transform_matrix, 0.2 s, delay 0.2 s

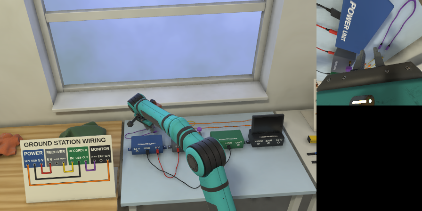R 613 681 103, 30 -10 -95, 31 95 0, 25. Camera -576 39 1253, 72 36 -59, 42 -91 -3
matrix: -0.900 0.314 0.301 0.613 0.297 0.949 -0.103 0.681 -0.318 -0.003 -0.948 0.103; gripper: 0.025

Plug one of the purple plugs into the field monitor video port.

matrix: -0.667 0.690 0.283 0.688 0.636 0.724 -0.267 0.703 -0.389 0.002 -0.921 0.072
